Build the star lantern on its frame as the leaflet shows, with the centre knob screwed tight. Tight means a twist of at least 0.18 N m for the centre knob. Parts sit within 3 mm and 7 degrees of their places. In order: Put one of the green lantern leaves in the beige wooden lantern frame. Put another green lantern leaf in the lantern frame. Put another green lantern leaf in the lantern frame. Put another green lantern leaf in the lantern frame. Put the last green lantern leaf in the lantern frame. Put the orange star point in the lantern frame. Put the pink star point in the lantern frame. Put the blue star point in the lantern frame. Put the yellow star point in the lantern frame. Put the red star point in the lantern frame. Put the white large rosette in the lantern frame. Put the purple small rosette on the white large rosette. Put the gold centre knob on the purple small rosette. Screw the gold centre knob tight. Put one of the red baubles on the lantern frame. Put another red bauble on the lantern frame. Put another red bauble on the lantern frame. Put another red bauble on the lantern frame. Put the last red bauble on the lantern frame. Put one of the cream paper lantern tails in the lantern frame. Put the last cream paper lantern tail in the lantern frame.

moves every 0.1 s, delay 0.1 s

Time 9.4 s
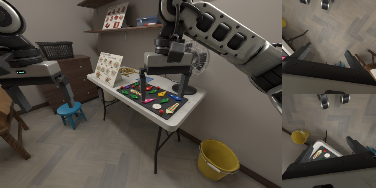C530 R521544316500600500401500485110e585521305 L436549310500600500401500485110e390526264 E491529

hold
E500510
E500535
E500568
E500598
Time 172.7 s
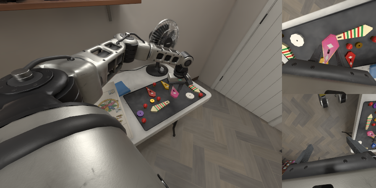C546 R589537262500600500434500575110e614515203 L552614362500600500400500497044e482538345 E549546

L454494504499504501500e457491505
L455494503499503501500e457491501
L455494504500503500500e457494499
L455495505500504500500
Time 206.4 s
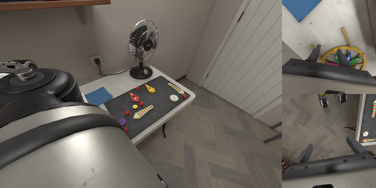C546 R589537262500600500434500575110e613515202 L386611338500600499487499401053e395526273 E549546

hold
hold
hold
hold
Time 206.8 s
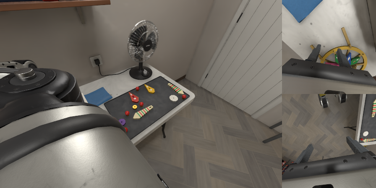C546 R589537262500600500434500575110e614515203 L387611338500600499486499401053e395526273 E549546

hold
L505499503500506500503
L512498508500512500500
L520497513500518500500
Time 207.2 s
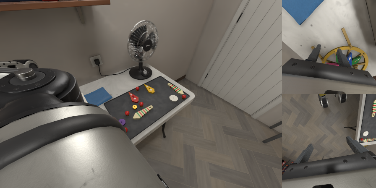C546 R589537262500600500434500575110e614515203 L390611340500600500474500403056e395526275 E549546

L526497516500524500500
L527497517500526500500
L526497517500526500500
L527497516500526500500
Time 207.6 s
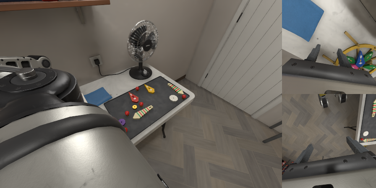C546 R589537262500600500434500575110e614515203 L400610347500600500444500417056e396525281 E549546

L528496515500526500500
L529497514500526500500e502504514
L529498514500526499500
L529499514500526499500
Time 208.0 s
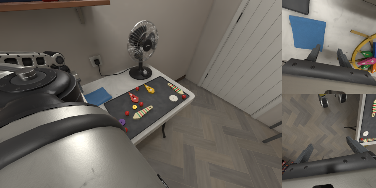C546 R589537262500600500434500575110e614515203 L414609354500600500413500450056e397527288 E549546

L528499513500526500500
L528499511500526500500
L528499510500525500500
L529499509500525500500
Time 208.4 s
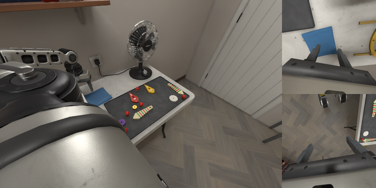C546 R589537262500600500434500575110e614515202 L427608359500600500401500487056e399527296 E549546

L530500508500526500500e506505516
L531501507500526500500
L531500506500526500500
L531500504500526500500
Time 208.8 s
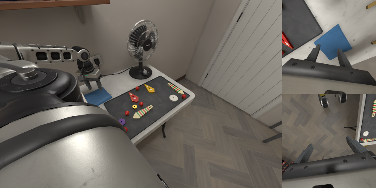C546 R589536262500600500434500575110e614514203 L440608362499600500404500527056e403528304 E549546

L532500503500526499500
L532500504500526499500
L532500505500525500500
L532501505500525500500
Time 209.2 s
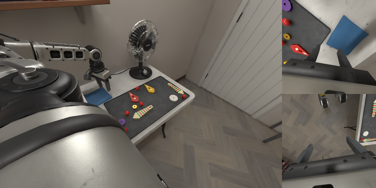C546 R589537262500600500434500575110e614514203 L453608363500600500419500558056e407529313 E549546

L532502503500526500500
L531501503500526500500
L531500503500526500500
L531499503500526500500
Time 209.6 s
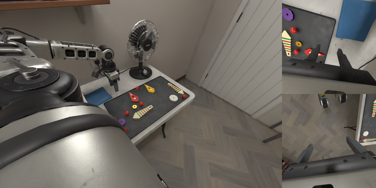C546 R589537262500600500434500575110e614514203 L468608365500600500452500588056e414531321 E549546

L531499503500526500500
L530500503500526499500
L530501505500525499500
L530501506500525500500
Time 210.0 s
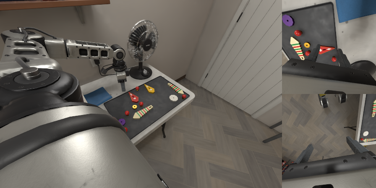C546 R589537262500600500434500575110e614514203 L480608366500600500485500599056e422533329 E549546

L530501506501526500500
L528501507501526500500e522502515
L525501509500526500500e522500515
L522501510500526500500
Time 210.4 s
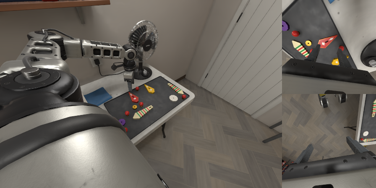C546 R589538262500600500434500575110e614515203 L492610369500600500524500597056e432535336 E549546

L520500510500526500500
L519501511500526500500
L520503513500526499500
L523506516500526499500
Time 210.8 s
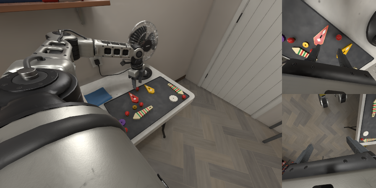C546 R589538262500600500434500575110e614515202 L501610374500600499560500580056e440537340 E549546

L528509519501525500500e533504512
L538516523501518500500e546507513
L543523525500510500500
L531530518500504500500
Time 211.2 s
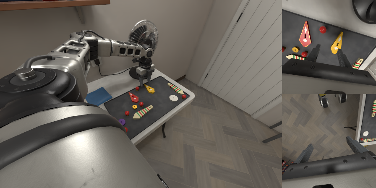C546 R589537262500600500434500575110e614515203 L517616384500600499580501561056e460540345 E549546

L514531509
L503520503
L500507501
hold
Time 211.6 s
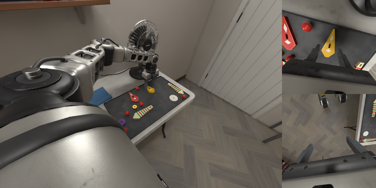C546 R589537262500600500434500575110e614515203 L520625386500600500580500560056e467545345 E549546

hold
hold
hold
L499500500
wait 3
L501501499
L502503498500501500500
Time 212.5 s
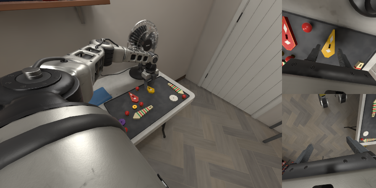C546 R589537262500600500434500575110e614515203 L520625386500600500580500560056e467545345 E549546

L502505498
L502506499
L502506499
L501506499
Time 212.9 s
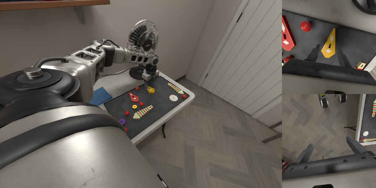C546 R589537262500600500434500575110e614515203 L521627385500600500580500559056e468546345 E549546

L499505500
L499505501
L500505501
L501506500
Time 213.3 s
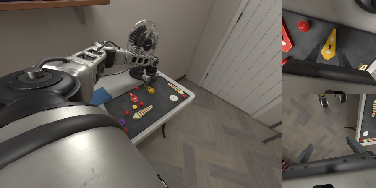C546 R589537262500600500434500575110e614515203 L521629386500600500580500560056e468547345 E549546

L500505500
L500502500
hold
hold
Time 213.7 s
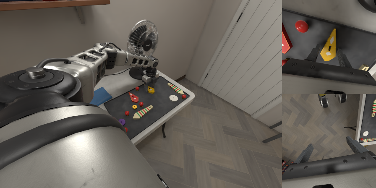C546 R589537262500600500434500575110e614515203 L521631385500600500580500559056e469548344 E549546

hold
L500500500500500500460
L500500500500500500460
L500500500500500500460
L500500500500500500490
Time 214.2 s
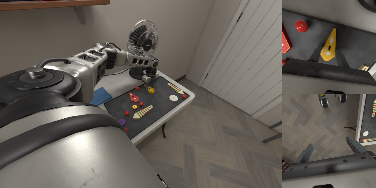C546 R589537262500600500434500575110e614515203 L521631385500600500580500559046e469548344 E549546

L500500500500500500490
L500500500500500500490
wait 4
L499493500
L499484500
L500474499
L499468497e489482502
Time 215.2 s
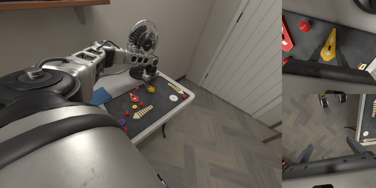C546 R589537262500600500434500575110e614515203 L521625385500600500580500559046e466545345 E549546

L494467492
L489471488
L488479488
L490487490
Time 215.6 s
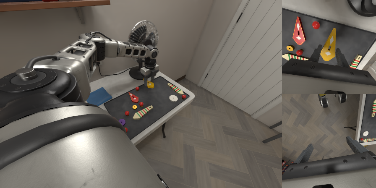C546 R589537262500600500434500575110e614515203 L517612381500600500580500560046e457538345 E549546

L495494495
hold
L500500500
hold
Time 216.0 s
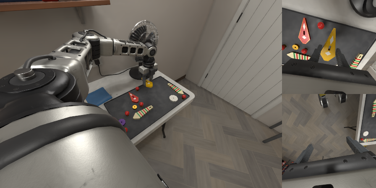C546 R589537262500600500434500575110e614515203 L516611380500600500580500559046e455538344 E549546

B498500501
B490500507
B475500517
B462499527
B456499531
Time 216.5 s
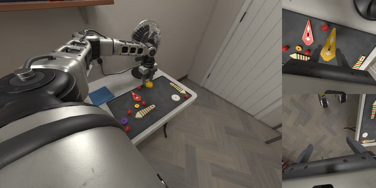C546 R589537262500600500434500575110e614515202 L515611380500600500580500560046e455538344 E549546

B460499528
B473499519
hold
hold
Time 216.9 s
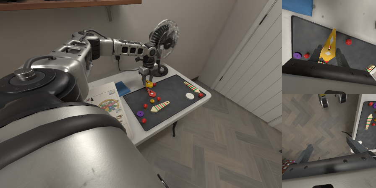C546 R589537262500600500434500575110e614515203 L516611380501600500580499559046e456538345 E549546

hold
hold
hold
hold
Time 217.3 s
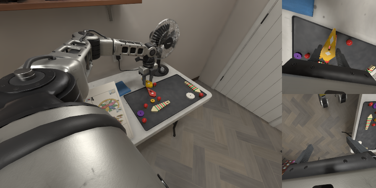C546 R589537262500600500434500575110e614515203 L516611380500600500580500559046e455538345 E549546

L493500501500496500500
L484499501500492500500
L474499501500488500500
L467499500500485500500
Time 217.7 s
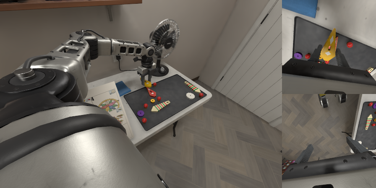C546 R589537262500600500434500575110e614515203 L511611380500600500575500566046e450537343 E549546

L464499500500484500500
L464499499499483500500
L465499499499483500500
L466498499500483500500
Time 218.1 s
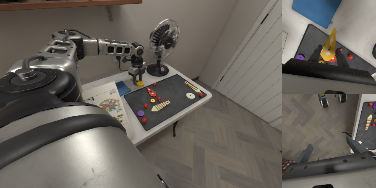C546 R589537262500600500434500575110e614515203 L495610380500600500556500583046e437536339 E549546

L466498499500483501500
L466498497500483501500
L466497497500484500500
L466496497500484500500
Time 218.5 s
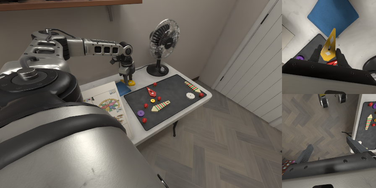C546 R589537262500600500434500575110e614515203 L481609379500600500533500594046e427534333 E549546

L468497497499483500500
L469498497499483500500
L469498495500483500500
L468498493500483500500
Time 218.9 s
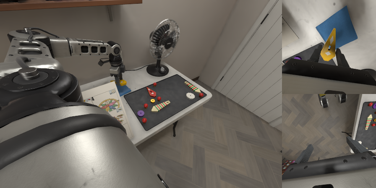C546 R589537262500600500434500575110e614515202 L466608378500600500509500600046e419532326 E549546

L468498494500483501500
L469498495500483501500e484499483
L470498495500484500500
L471499495500484500500
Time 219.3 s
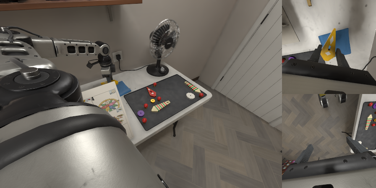C546 R589537262500600500434500575110e614514203 L451607375500600500480500598046e412530318 E549546

L471499494500483500500
L471500493500483500500
L471500493500483500500
L472500494500483500500e490499485
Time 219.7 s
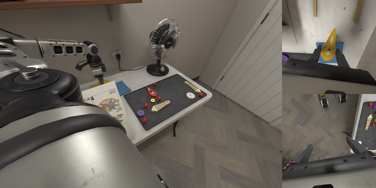C546 R589536262500600500434500575110e614514203 L438606372500600500455500589046e407528311 E549546

L475500493500484500500e491500485
L477500492500484500500
L477500490500483501500
L478499490500483501500
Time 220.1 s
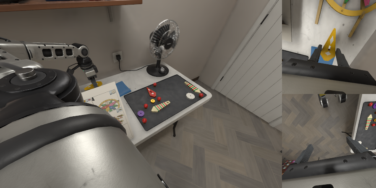C546 R589538262500600500434500575110e614515202 L429607369500600500437500577046e403528305 E549546

L480499489500483500500
L482499489500483500500
L482500488500484500500
L481500486500484500500
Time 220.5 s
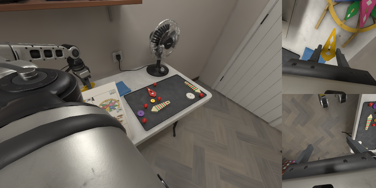C546 R589537262500600500434500575110e614515202 L420607365500600500419499558046e400527299 E549546

L481500484500483500500
L482500484500483500500e494500482
L482500484500483500500
L481500483500483500500
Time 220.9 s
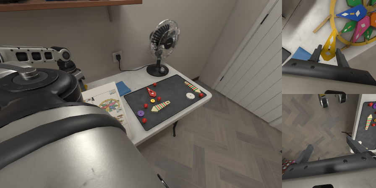C546 R589538262500600500434500575110e614515202 L411608357499600500405499533046e398526291 E549546

L478500481500483500500
L476500480500484500500
L474500479500484500500
L472499478500483500500
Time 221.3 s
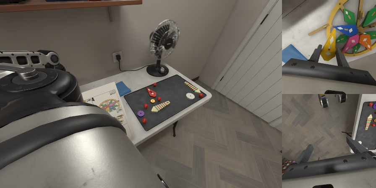C546 R589538262500600500434500575110e614515202 L401608348500600500400500508046e396524282 E549546

L471500474500484500500
L470501470499485500500e499500473
L467500469499488500500e500500474
L466500471500492500500e502489481
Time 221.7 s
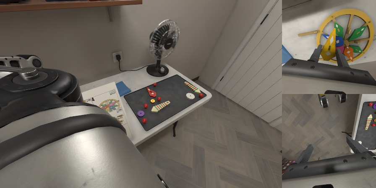C546 R589537262500600500434500575110e614515203 L387606336500600500401500486046e396522271 E549546

L466504472500496500500e503480491
L469509474e503482499
L480515484e502490506
L492518495e500498511
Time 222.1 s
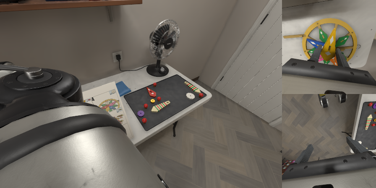C546 R589537262500600500434500575110e614515203 L375611326500600500402500482046e397517269 E549546

L498512500e500500509
L499504500e500499503
L500500499e500499500
hold
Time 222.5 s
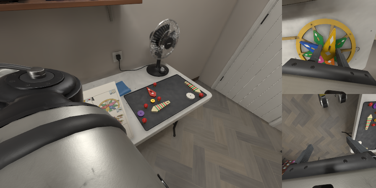C546 R589538262500600500434500575110e614515202 L374614326500600500402500482046e396517272 E549546

hold
hold
L501500501
L502500501
hold
